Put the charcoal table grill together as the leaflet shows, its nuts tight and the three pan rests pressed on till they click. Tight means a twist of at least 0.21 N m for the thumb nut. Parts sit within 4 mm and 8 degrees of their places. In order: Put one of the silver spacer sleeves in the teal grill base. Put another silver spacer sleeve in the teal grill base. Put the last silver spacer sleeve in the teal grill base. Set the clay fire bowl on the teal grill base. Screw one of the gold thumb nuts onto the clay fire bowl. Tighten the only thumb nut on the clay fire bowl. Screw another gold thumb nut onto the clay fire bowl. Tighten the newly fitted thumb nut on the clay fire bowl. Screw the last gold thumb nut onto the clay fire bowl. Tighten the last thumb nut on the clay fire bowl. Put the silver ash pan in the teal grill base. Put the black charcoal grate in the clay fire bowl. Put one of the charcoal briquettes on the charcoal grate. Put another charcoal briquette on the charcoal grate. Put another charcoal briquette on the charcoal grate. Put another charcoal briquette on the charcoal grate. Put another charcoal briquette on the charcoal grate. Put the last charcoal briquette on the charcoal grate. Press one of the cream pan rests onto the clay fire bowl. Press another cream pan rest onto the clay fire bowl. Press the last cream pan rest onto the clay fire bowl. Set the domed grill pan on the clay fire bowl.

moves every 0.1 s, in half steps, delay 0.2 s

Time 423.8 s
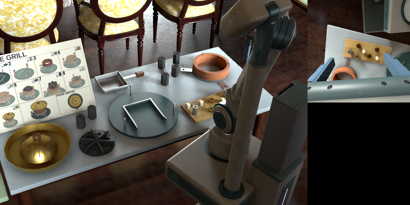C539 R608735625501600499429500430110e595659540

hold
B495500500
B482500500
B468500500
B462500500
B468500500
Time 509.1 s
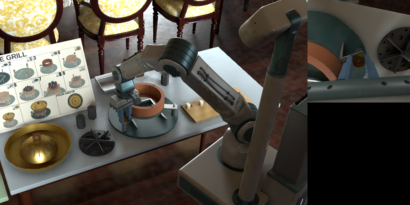C539 R482794590501600500418501442025e525682535

R502500499498608501500
R502500499500608500500
R502500499501608502500e479532463
R503500501501608502500
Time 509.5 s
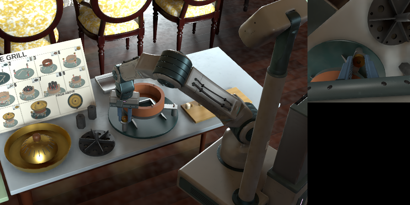C539 R481794590500600499401500517025e521688527

R503500501500608500500
R503500501500608500500e482538468
R503498501500608500500
R503498501500602500500
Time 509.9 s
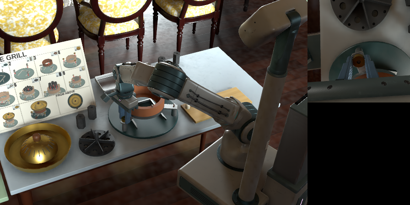C539 R481794590499600499442500581025e517694521

R503500501500590500500e485532476
R501500502500564500500
R501500502500530500500
hold
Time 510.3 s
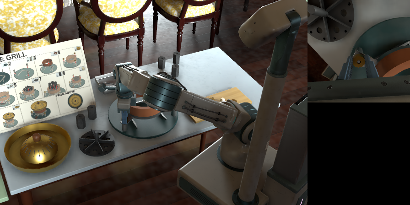C539 R481794590499600500510500599025e513701515

hold
R502500499500500500515
R502500499500500500511
R500498500500494500500
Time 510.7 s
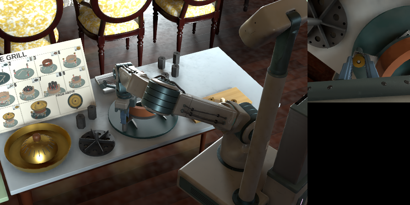C539 R481794590499600500523500597025e513703514

R500500500500470500500
R500500500500440500500
R502500499500414500500e512474516
R501498502500398500500
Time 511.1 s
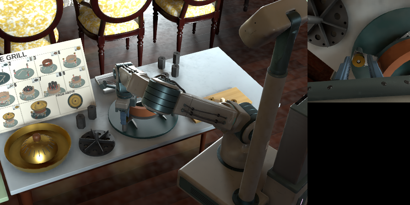C539 R481794590499600500515500599036e513702515

R501500502500392500500
R498500501500392500500e518466529
R500500500502392499500
R500500500502392499500
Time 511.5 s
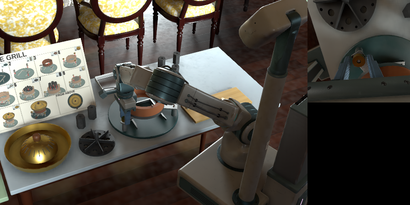C539 R481794590499600499449500586036e516695520

R500498500500392500500e519468533
R501498502500392500500
R500500500500392500500
R500500500499392498500
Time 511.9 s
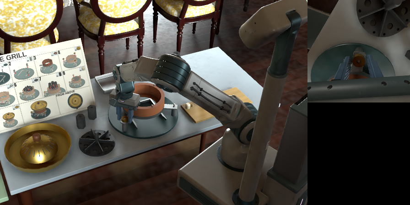C539 R482794590500600500403500525036e520688526

R500500500499392498500e516478533
R498498501500392500500
R500500500500392500500
R501500502500392500500
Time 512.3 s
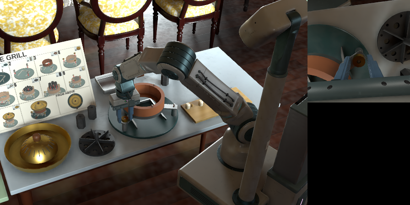C539 R482794590501600499409500459036e524683534

R500500500500392500500e518484532
R500500500500392500500
R502500499502392499500
R501498502500394500500
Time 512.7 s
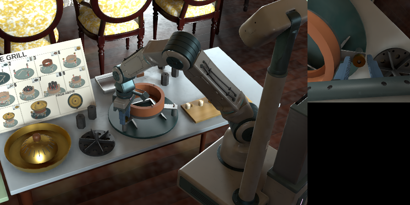C539 R482794590501600500474500403036e528679542

R500498500500394500500e516490530
R500500500500392500500
R502500499500392500500
R502498499500392500500
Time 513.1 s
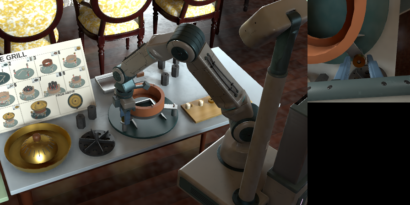C539 R482794590501600501540500408036e532676549

R502500499500392500500e513494528
R500500500500394500500
R500500500500406500500
R501498502500422500500
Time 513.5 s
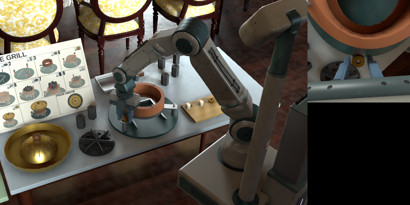C539 R482794590500600501596501473036e535675555

R500500500500454500500
R500500500500482500500
hold
hold
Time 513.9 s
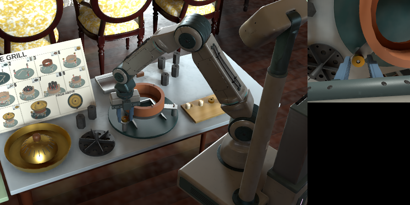C539 R482794590499600501596500527036e537674560

R500500500500502500464
hold
hold
hold
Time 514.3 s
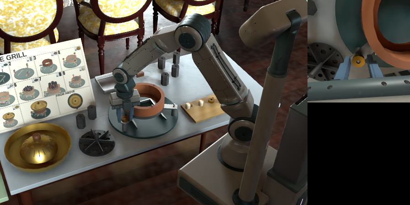C539 R482794590499600501596500528036e537674560

hold
hold
R502500499500504500500
R502500499500530500500
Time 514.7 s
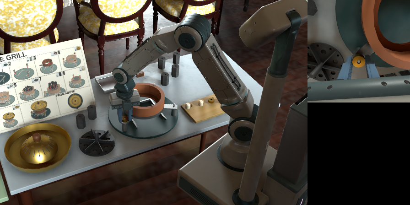C539 R481794590499600501596500528027e537674560

R502500499500560500500e491502478
R502502499500586500500
R502502499500600500500
R502502499500608500500
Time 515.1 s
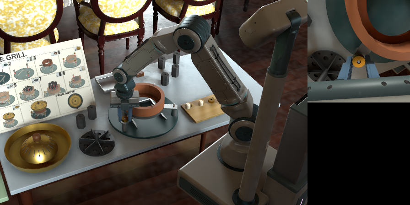C539 R482794590499600501600501500027e536674558

R502502499500608500500e483508466
R502502499500608500500
R502502499500608500500
R500502500500610500500e483510466
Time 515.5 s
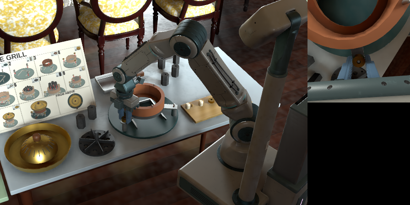C539 R482794590500600501572501431027e533675552

R500502500500610500500
R501502502500610500500
R501502502501608502500e481516462
R501502502501608502500
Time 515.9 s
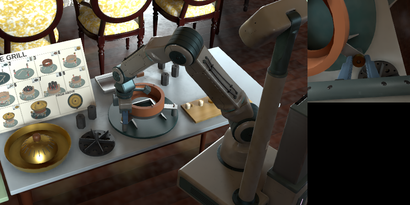C539 R482794590501600501502501400027e530677545

R500502500500608500500
R500502500500608500500e480522461
R500502500500608500500
R501502502500610500500
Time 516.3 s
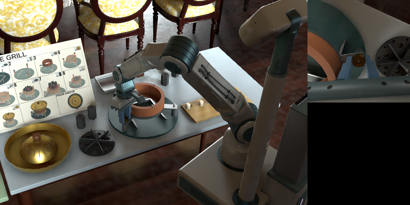C539 R482794590501600500431501427027e526680538

R501502502500610500500e478528462
R501502502501608502500
R503502501501608502500
R503502501500608500500e479534463
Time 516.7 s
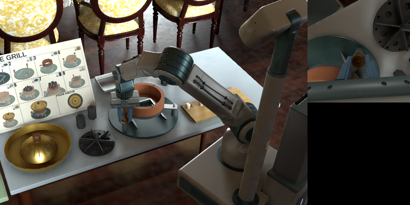C539 R482794590500600499400500497027e522686530

R503502501500608500500
R503502501500608500500
R503502501500608500500e479538466
R503502501500608500500
